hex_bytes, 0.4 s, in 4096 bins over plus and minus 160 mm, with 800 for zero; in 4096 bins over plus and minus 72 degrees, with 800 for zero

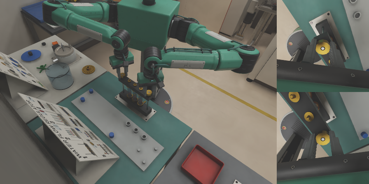R -70 644 684, 0 100 -1, -90 0 -44, 27. L 64 648 564, 0 100 0, -98 0 -19, 27. Camera 826, 2 75 66, 100 -2 0

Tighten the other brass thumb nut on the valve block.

7FB7F37FE8007FBAA8FF98008057FB7FD7FDAA1FF9
